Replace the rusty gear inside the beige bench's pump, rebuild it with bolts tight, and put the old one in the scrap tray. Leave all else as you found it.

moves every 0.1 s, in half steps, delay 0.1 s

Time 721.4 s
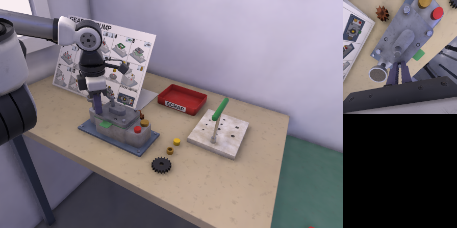C535 R451606401500600500531500405009e368531368

R500500500500612500500
R500500500500612500500
R500500500500614500500
R501500502500614500500
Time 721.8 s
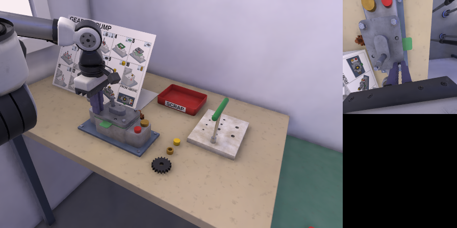C535 R451607401500600500455500411009e368532368

R498502501500612500500
R498502501500612500500
R500502500500612500500
R501500502500612500500
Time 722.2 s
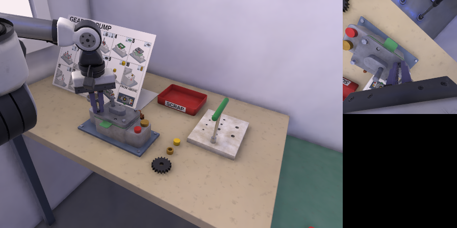C535 R451607401500600500405500470009e367534368

R501500502500612500500
R501500502500598500500
R501500502500580500500
R501500502500550500500
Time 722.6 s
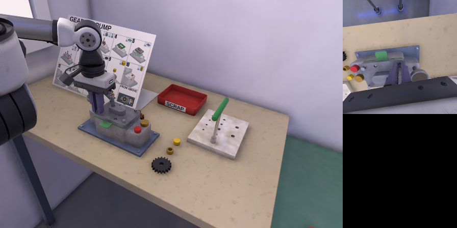C535 R451607400500600500409500541009e367535368

hold
hold
hold
R501500502502500499508
hold
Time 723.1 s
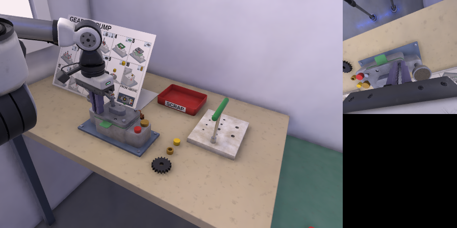C535 R451607400500600500416500555009e367536368

hold
R501500502500498500500
hold
hold
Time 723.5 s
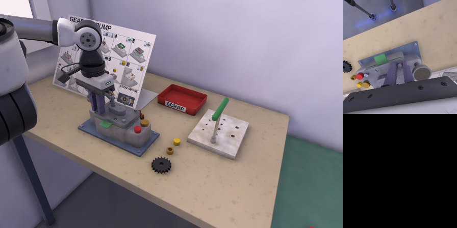C535 R451607401500600500416500555017e367536368

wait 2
R497500499500490500500
R497500499500466500500e499504498
R500500500500438500500
R500500500500412500500
